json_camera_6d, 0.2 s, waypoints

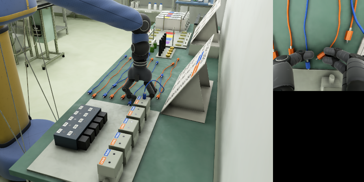R 12 44 1172, -2 87 49, 95 16 -26, 25, tips 0 -24 159, 15 24 160, -15 23 160. Camera 622, 2 -87 -49
{"arm": {"position": [0.012, 0.044, 1.172], "rotation": [0.302, -0.459, 0.836, 0.953, 0.160, -0.256], "gripper": 0.025, "thumb": [0.000, -0.024, 0.159], "index": [0.015, 0.024, 0.160], "middle": [-0.015, 0.023, 0.160]}}

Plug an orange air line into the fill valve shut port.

{"arm": {"position": [0.012, 0.044, 1.172], "rotation": [0.302, -0.458, 0.836, 0.953, 0.161, -0.256], "gripper": 0.025, "thumb": [0.000, -0.024, 0.159], "index": [0.015, 0.025, 0.160], "middle": [-0.015, 0.021, 0.160]}}
